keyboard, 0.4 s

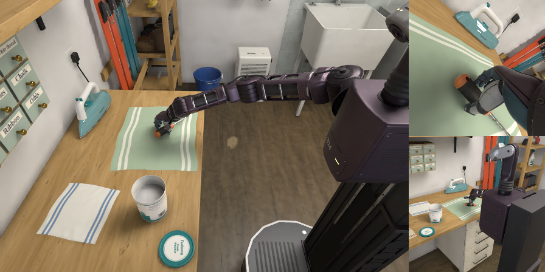R -177 767 834, -4 100 9, -81 -9 58, 49, tips 13 11 105, 18 72 106, 3 73 105, -11 76 102, -23 78 91. Camera 786, 0 69 72, 100 0 0

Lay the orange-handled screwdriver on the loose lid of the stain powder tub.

> x2 thumb 0 6 0 index 0 -6 0 middle 0 -6 0 ring 0 -4 0 little 0 -7 1
